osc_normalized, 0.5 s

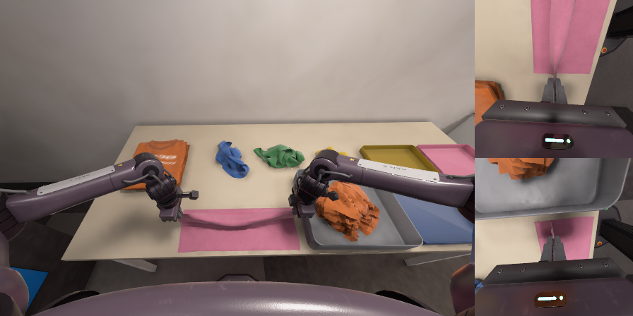R 400 -230 103, 0 0 -100, -100 0 0, 3. L 387 228 100, -1 0 -100, -100 0 1, 3. Base. Head 0 50. Camera 133 0 754, 64 0 -77, 0 -100 0

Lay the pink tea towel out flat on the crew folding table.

[0.377, 0.006, 0.182, 0.000, 0.000, 0.000, 0.97, 0.381, 0.013, 0.197, 0.000, 0.000, 0.000, 0.98, 0.000, 0.000, 0.000, 0.000, 0.000]
